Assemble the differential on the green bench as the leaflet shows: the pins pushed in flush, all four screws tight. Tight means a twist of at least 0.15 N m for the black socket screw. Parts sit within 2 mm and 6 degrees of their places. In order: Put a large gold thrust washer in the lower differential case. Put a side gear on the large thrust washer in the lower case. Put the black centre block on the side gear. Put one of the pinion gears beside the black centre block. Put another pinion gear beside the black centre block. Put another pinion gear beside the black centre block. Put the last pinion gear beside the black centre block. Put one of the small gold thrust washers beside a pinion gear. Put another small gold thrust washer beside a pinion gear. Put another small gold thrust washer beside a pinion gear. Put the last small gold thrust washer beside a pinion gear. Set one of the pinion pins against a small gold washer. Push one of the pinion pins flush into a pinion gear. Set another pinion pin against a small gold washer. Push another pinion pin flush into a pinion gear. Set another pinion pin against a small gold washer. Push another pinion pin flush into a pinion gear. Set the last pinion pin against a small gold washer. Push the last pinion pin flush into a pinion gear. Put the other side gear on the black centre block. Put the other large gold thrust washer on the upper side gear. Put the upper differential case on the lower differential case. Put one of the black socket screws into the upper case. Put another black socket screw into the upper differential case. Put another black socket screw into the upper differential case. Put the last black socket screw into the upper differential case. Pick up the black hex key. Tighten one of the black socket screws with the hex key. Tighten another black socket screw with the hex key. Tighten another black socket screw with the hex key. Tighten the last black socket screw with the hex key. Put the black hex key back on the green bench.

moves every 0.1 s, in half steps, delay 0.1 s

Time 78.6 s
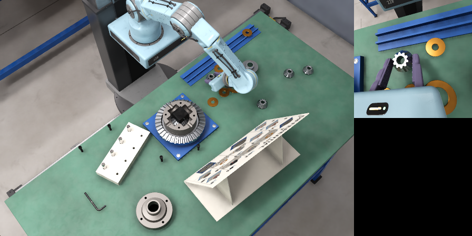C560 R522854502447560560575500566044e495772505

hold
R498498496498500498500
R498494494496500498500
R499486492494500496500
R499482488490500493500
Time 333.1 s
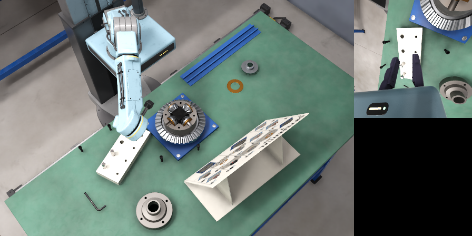C560 R447825422493590544596518479031e442761478

R480506499516476503500
R478508497518476503495
R478508497518474503500
R480510497518474503500
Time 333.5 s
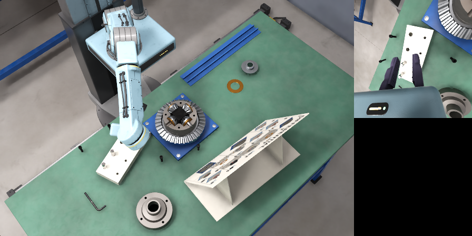C560 R442826421483584552598521497028e442765474

R482508497518474503500
R480508495518474503500
R480510495518476503500
R480510497518476503500
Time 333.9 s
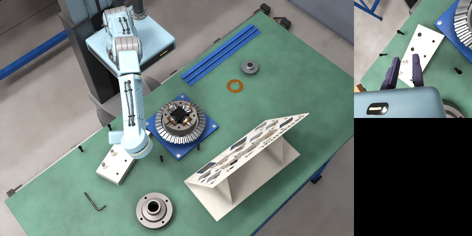C560 R438828420471576558596522519028e442772470

R480510495518474503500
R478510493518474503500
R478508493518474503500
R478508495518474503500
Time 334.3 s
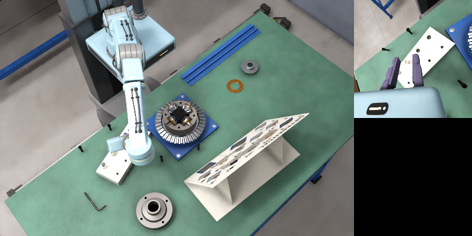C560 R434830419457567561589520540028e444778467

R480506495518474503500
R480506495518476503503
R478506495516476503500
R476506494516474503497
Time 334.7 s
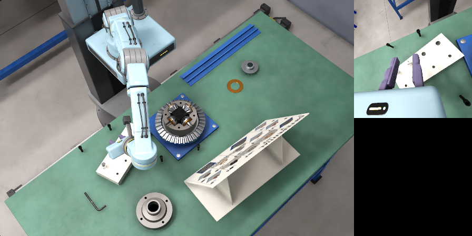C560 R428831418443556560578514561031e448783465

R480506493518474503500
R480506493518474503497
R480506495518476503500
R480508495516476503500
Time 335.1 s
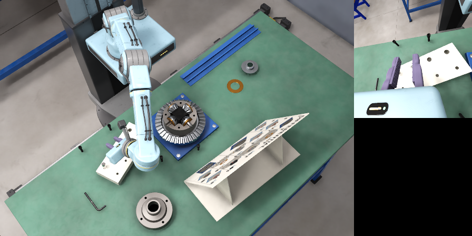C560 R424833416432548555566507575026e449784465

R486524495512480503500
R490534497508488501500
R494538498504494500500
R500536498
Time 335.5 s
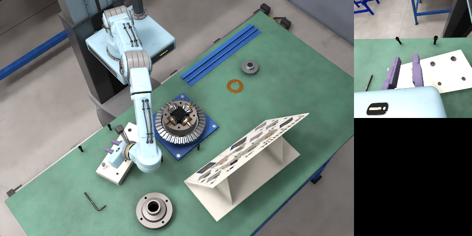C560 R421839415425543550556501583026e449786464

R502528500
R500520500
hold
hold
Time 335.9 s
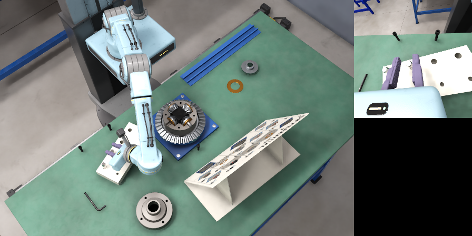C560 R421844415424543550556501583026e449788464

R500500500
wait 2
R498506500
R496512498
R498516498
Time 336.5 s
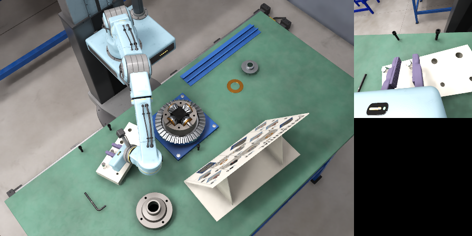C560 R421845415425543550556501583026e449789463

R500514498
R500512498
R500512500
R500514500
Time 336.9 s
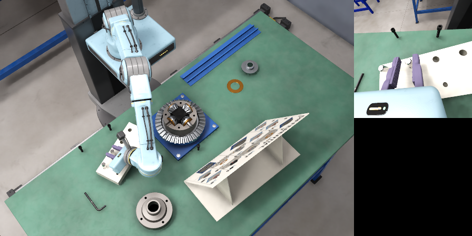C560 R421848415425543550556501583026e449791462

R500512500500500500493
R498508498
hold
R498502496
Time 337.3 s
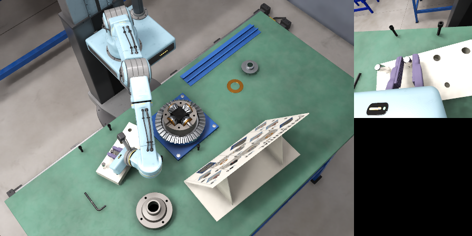C560 R421850415425543550556501583019e448793462

R498502496500500500495
hold
hold
R500498500500500500495
